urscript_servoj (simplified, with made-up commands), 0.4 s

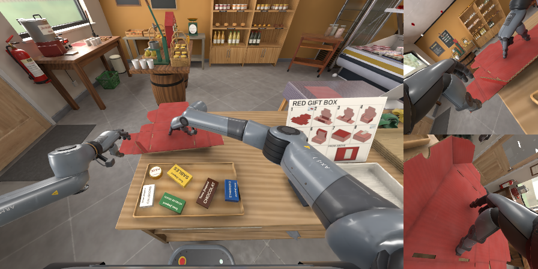R joints 72 19 -73 65 79 -41 -31, 665 121 841, 28 -2 -96, 12 99 1, 71, tips 17 -13 122, 29 105 124, 6 44 75, -13 40 67. L joints -30 90 -3 129 1 -28 84, 508 344 918, 36 -1 -93, -93 6 -36, 60, tips 17 -9 124, 27 -85 125, 6 -85 125, -16 -85 121. Torso joints 623. Base. Head 0 46. Camera 131 0 1379, 70 0 -72, 0 -100 0
right: servoj([1.2501, 0.3283, -1.2800, 1.1401, 1.3769, -0.7116, -0.5374])
right: rq_move(66)
right: set_thumb([0.017, -0.013, 0.122])
right: set_index([0.029, 0.105, 0.124])
right: set_middle([0.006, 0.044, 0.075])
right: set_ring([-0.013, 0.040, 0.067])
left: servoj([-0.5199, 1.5692, -0.0518, 2.2529, 0.0230, -0.4969, 1.4653])
left: rq_move(96)
left: set_thumb([0.017, -0.009, 0.124])
left: set_index([0.027, -0.085, 0.125])
left: set_middle([0.006, -0.085, 0.125])
left: set_ring([-0.016, -0.085, 0.121])
set_torso([0.623])
set_base([0.000, 0.000, 0.0000])
set_head([-0.0010, 0.8007])

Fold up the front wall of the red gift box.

right: servoj([1.2357, 0.3305, -1.2697, 1.1276, 1.4090, -0.6859, -0.6646])
right: set_thumb([0.017, -0.012, 0.122])
right: set_index([0.030, 0.105, 0.124])
left: servoj([-0.3859, 1.3920, -0.2391, 2.2606, -0.1449, -0.7170, 1.5261])
left: rq_move(95)
left: set_thumb([0.017, -0.008, 0.124])
left: set_middle([0.006, -0.086, 0.125])
set_base([0.000, 0.000, -0.0004])
